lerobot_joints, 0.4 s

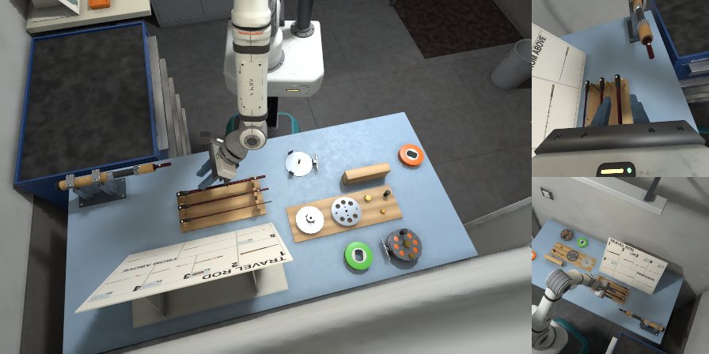R joints 2 31 127 -92 41 -18, 536 -160 92, 28 -67 -69, -96 -24 -16, 34. Torso joints 555. Base. Camera 870 23 866, -41 0 -91, -1 100 1
{"j1.pos": 1.6, "j2.pos": 31.5, "j3.pos": 126.8, "j4.pos": -91.7, "j5.pos": 41.2, "j6.pos": -18.0, "grip.pos": 31, "t1.pos": 555.0, "forward.pos": 0.0, "left.pos": 0.0, "turn_left.pos": 0.0}

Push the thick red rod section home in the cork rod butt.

{"j1.pos": 2.9, "j2.pos": 31.2, "j3.pos": 125.2, "j4.pos": -88.0, "j5.pos": 36.6, "j6.pos": -23.6, "grip.pos": 31, "t1.pos": 555.0, "forward.pos": 0.1, "left.pos": 0.0, "turn_left.pos": 0.0}
